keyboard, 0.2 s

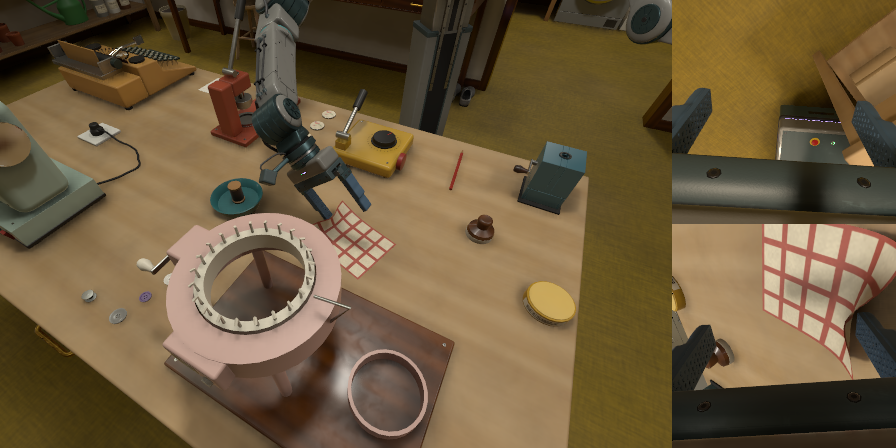R 10 476 452, 57 74 -35, -62 67 42, 110. L 812 378 479, 0 100 0, -96 0 -28, 110. Camera 551, -1 76 66, 100 1 0

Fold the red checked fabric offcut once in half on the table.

R> a1 f6 e4
